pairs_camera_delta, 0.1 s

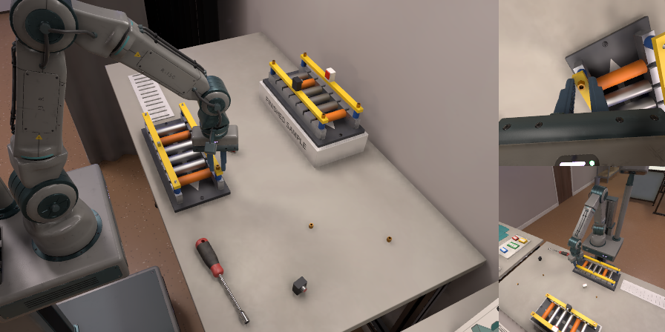R -84 -1 1041, 0 69 72, -100 3 -4, 19. Base. Camera 843, 1 -69 -72

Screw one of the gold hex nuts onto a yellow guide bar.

position x=+1 y=+0 z=+0 rotation rx=+0.1 ry=-21.2 rz=-22.0 | base forward=+0 left=+0 turn_left=+0.0
